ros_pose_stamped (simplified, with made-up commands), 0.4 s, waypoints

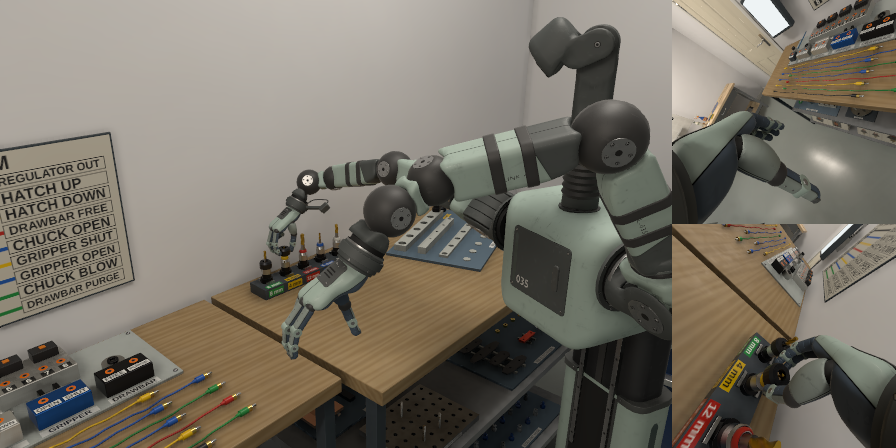R 408 -688 966, 0 0 -100, 98 20 0, 27, tips 13 19 105, 20 59 105, 5 60 105, -8 36 46. L 571 72 1155, 0 0 -100, -100 0 0, 81, tips 13 10 103, 18 -89 104, 3 -89 105, -11 -90 102. Base. Camera 799 722 1579, -34 -87 -35, -93 37 -3
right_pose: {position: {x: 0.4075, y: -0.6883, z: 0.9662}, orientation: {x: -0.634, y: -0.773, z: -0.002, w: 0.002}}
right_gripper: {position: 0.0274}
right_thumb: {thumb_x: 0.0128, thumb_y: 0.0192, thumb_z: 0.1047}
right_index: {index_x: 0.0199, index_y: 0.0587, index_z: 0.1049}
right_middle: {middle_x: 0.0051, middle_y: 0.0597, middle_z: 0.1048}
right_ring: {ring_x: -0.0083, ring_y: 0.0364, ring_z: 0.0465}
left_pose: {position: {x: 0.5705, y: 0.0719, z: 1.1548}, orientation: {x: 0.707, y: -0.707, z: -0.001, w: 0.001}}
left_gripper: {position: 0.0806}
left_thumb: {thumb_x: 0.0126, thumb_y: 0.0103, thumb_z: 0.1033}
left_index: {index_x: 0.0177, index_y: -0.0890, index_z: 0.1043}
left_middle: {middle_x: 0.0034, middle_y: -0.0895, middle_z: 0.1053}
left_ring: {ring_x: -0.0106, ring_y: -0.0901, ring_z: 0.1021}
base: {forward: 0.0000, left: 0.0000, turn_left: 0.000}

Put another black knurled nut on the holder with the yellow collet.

right_pose: {position: {x: 0.4079, y: -0.6875, z: 0.9504}, orientation: {x: -0.635, y: -0.773, z: -0.002, w: 0.001}}
right_gripper: {position: 0.0127}
right_thumb: {thumb_x: 0.0126, thumb_y: 0.0239, thumb_z: 0.1039}
right_index: {index_x: 0.0192, index_y: 0.0568, index_z: 0.1050}
right_middle: {middle_x: 0.0052, middle_y: 0.0569, middle_z: 0.1040}
right_ring: {ring_x: -0.0083, ring_y: 0.0354, ring_z: 0.0486}
left_pose: {position: {x: 0.5705, y: 0.0722, z: 1.1548}, orientation: {x: 0.707, y: -0.707, z: -0.001, w: 0.000}}
base: {forward: -0.0001, left: 0.0002, turn_left: 0.000}
